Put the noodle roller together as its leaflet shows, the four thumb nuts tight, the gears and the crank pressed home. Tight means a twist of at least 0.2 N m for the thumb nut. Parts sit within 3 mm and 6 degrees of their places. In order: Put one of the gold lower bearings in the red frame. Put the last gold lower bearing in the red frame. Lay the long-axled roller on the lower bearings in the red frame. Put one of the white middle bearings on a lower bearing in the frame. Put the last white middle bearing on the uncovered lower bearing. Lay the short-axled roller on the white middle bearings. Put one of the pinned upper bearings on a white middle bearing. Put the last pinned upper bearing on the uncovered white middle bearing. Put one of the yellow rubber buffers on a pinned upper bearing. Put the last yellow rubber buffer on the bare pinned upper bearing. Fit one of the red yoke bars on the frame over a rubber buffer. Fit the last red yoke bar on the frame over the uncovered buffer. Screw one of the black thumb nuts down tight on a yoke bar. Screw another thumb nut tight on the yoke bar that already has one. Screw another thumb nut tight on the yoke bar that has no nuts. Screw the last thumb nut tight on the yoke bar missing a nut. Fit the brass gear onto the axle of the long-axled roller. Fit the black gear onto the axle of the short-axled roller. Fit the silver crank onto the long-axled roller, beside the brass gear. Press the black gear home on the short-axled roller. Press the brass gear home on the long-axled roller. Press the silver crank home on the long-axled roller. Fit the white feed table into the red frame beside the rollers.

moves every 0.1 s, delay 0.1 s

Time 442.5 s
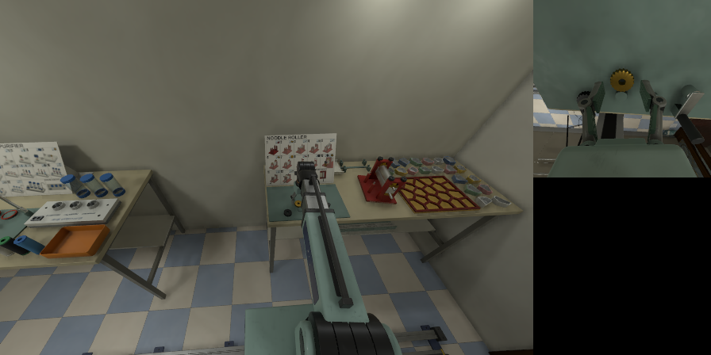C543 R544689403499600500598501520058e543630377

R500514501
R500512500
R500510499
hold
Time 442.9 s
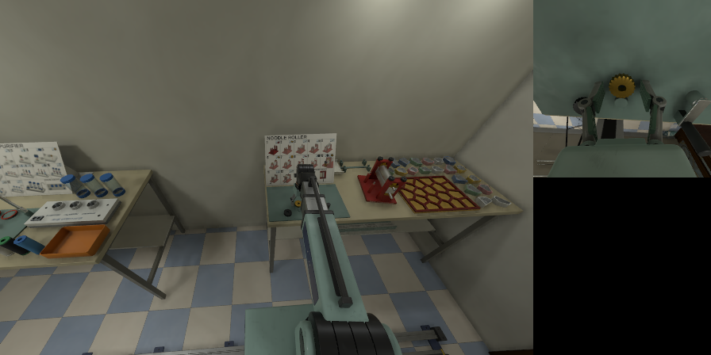C543 R544693403499600500598501520058e543634378

hold
R500501500
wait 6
R501500500500500500472
hold
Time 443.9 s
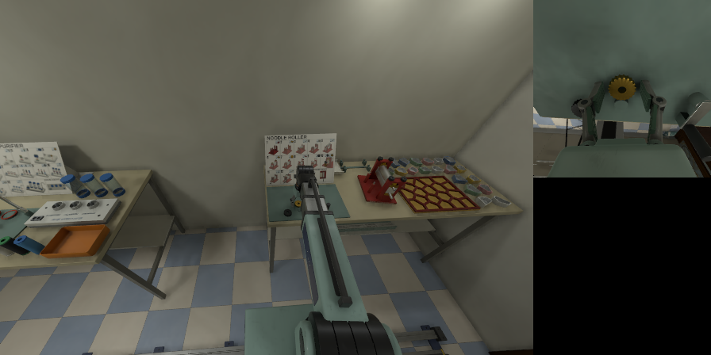C543 R544694403499600500598501520058e543635377

hold
R501502501
hold
hold
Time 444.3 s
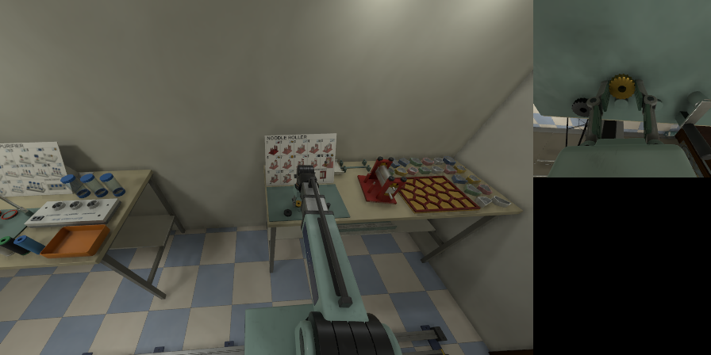C543 R544694403499600500598501520039e543635378

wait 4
R500496501
R500488501
R500476501
R501466501
R507458502503500500500
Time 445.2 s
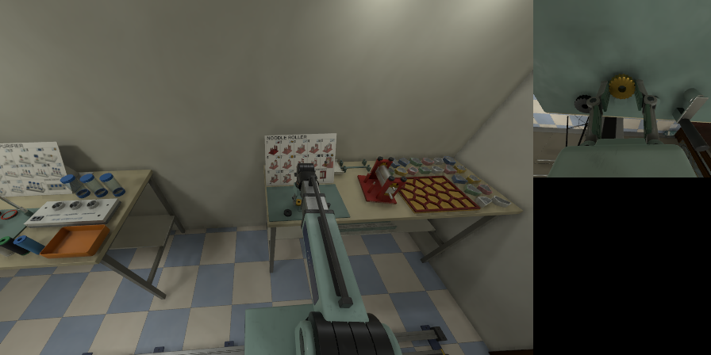C543 R544690403499600500598501520039e543632378

R516453503507501500500
R528452503513502501500
R538454504517503501500
R545457505520503501500
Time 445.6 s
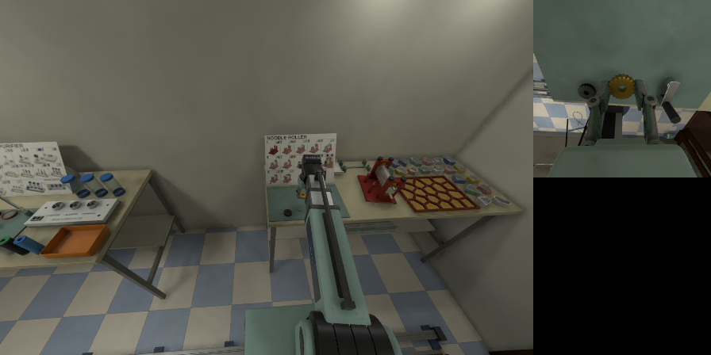C543 R549676404498600508598500519039e546621375

R548459506521503500500
R552468504522503500500
R555479501522504500500
R559489497522504501500
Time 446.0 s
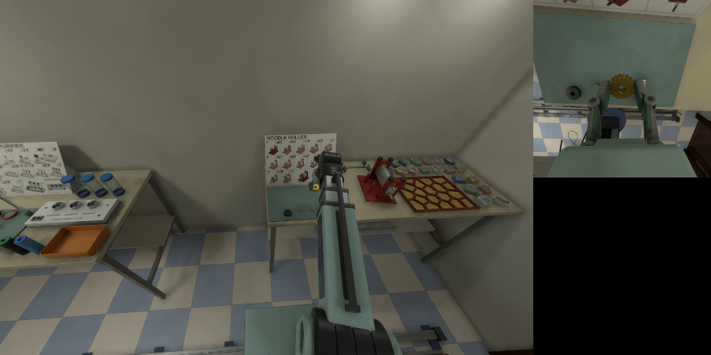C543 R566663406498594533599497515039e561612362

R561494495522504501500
R564496495522504501500
R565497495522504500500
R565498496522504500500
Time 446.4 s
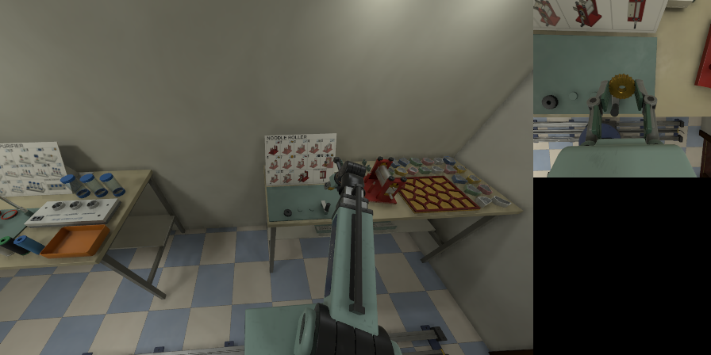C543 R585661404498584554599495510039e576616350

R564500495521504500500
R563500495521504500500
R562502493522504500500
R561507488522504500500
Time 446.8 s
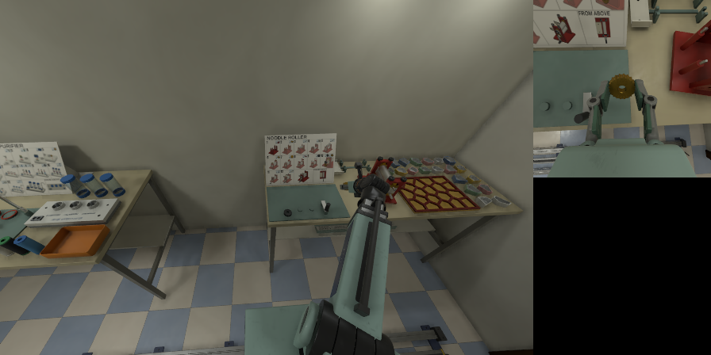C543 R605661403500569572600494505039e591622340

R559513483523504501500
R557517479523504501500
R556519478523504501500
R556519479523505500500
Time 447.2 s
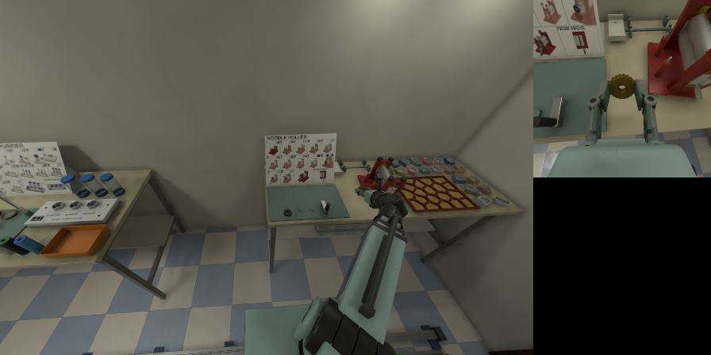C543 R623666398502549587600495500039e604635329

R557518479523505500500
R557518479523505500500
R557518479523504501500
R557520481522504501500
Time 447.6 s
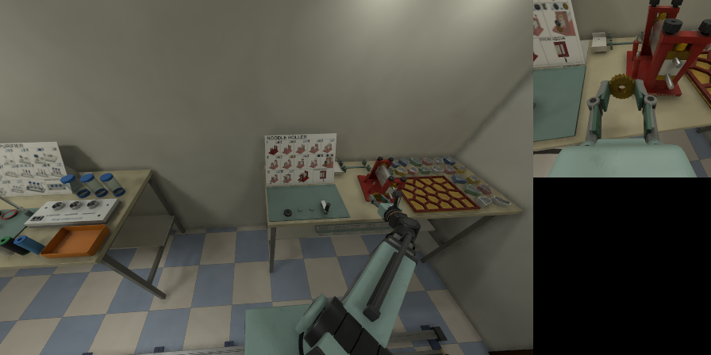C543 R638671392506530595600496495039e614646323

R557522485522504501500
R552523491520504500500
R545522497517503500500
R531515502511502500500
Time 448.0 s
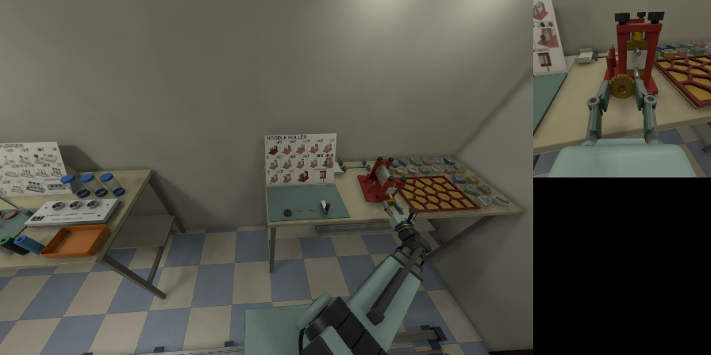C543 R655678388509507599600499491039e628663318

R517508506
R507503507
R501501506
R500500504
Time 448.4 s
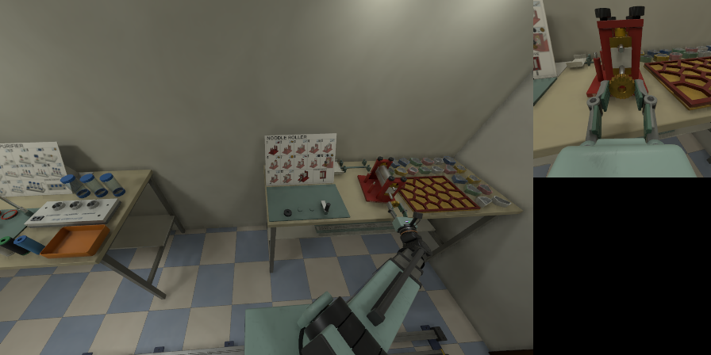C543 R661681389511500599599499489039e635671319

R500500502
hold
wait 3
R500500500501500500500
hold
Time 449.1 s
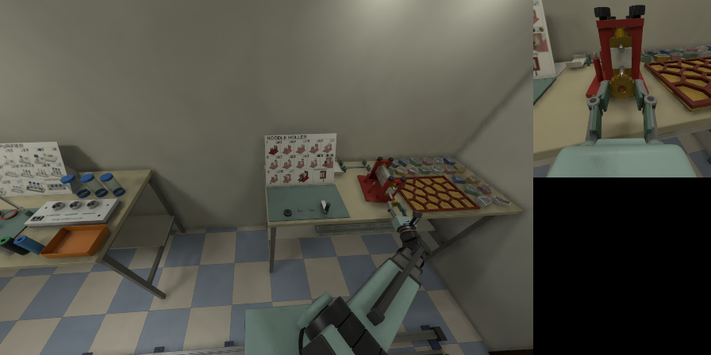C543 R661681390511500599599499489039e635671320

hold
hold
R500499501
R500499502
R500498504
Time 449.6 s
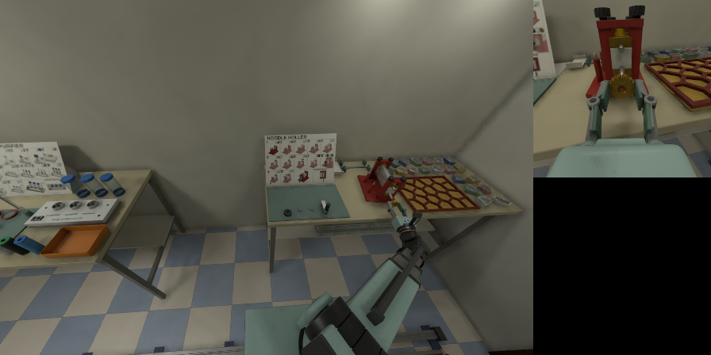C543 R662681390511499599599500489039e635672320

R500498506499500500500
R500498508
R500498509
R501498508
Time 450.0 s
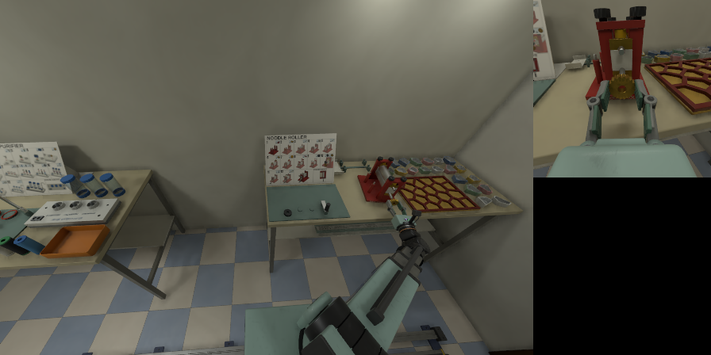C543 R662680392511500599599499489039e635671322

R501498507
R501498506
R501499506
R501499505
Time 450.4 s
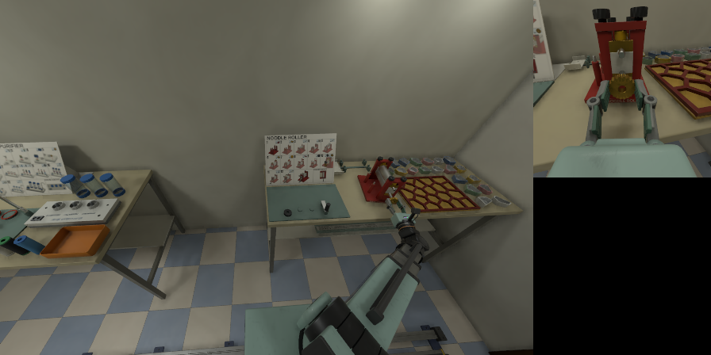C543 R662680394511500599599499489039e635671324

R501499504
hold
hold
R500500501
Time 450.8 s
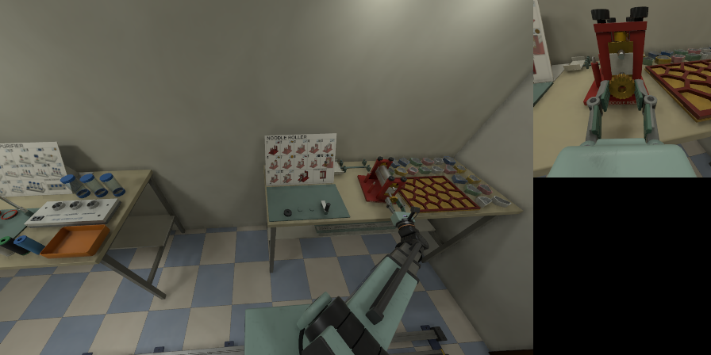C543 R662680395511500599599500489039e636670325

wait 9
R500500501
hold
R500501502
hold
R500501502
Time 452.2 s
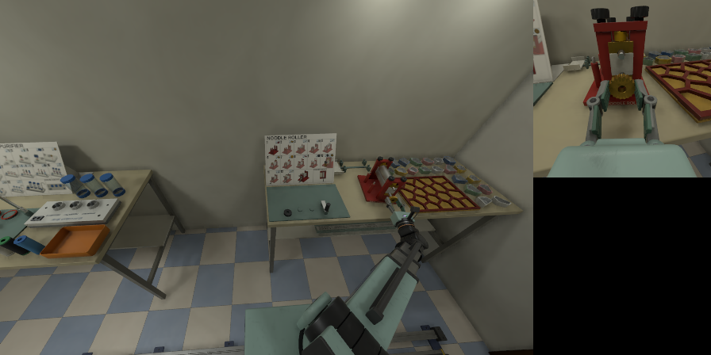C543 R662680396511500599599499489039e636671326

R500500502
R500500502
R500500503
R500500503
